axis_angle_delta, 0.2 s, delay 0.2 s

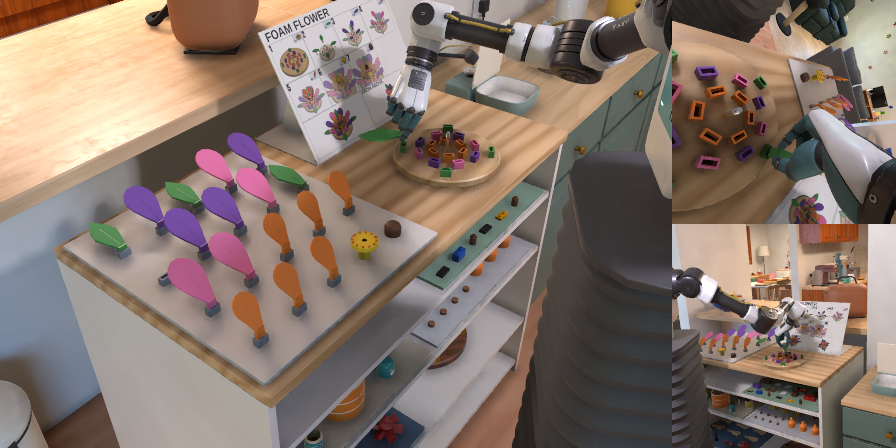R 425 -504 66, 31 -8 -95, -6 99 -10, 5, tips 16 33 125, 16 59 125, 6 45 63, -10 42 56, -22 42 51. Base. Camera 338 793 774, 15 -79 -59, -99 -17 -2

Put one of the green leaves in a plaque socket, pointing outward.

position: 0.1 0.1 -0.3; rotation: 0.16 -0.98 0.09 1.4; gripper: 0.0; thumb: -0.1 0.9 -0.3; index: 0.1 -0.8 -0.3; middle: 0.0 0.0 0.0; ring: 0.0 0.0 0.0; little: 0.1 0.0 0.1
base: 0.0 0.0 0.0
